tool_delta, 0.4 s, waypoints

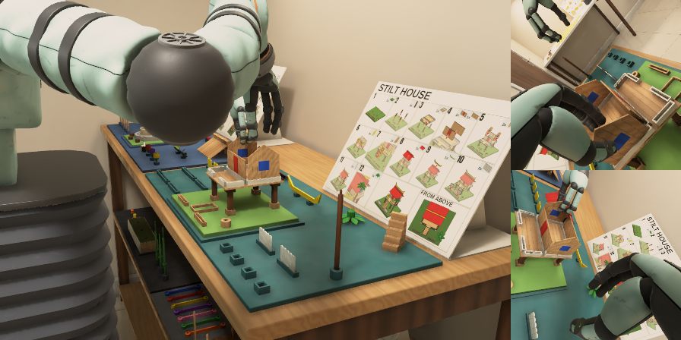R 12 160 784, 0 100 1, 48 -1 88, 40, tips 13 13 104, 18 66 105, 3 65 106. L -27 233 1046, 5 100 -8, -33 10 94, 22, tips 13 -22 104, 18 -57 105, 4 -57 105. Base. Camera 388, 0 28 96, 100 0 0

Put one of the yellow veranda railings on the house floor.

R500500500500500500499t500500500i500500500m500500500 L499499469500500500499t500499500i500500500m500500500 B500500500
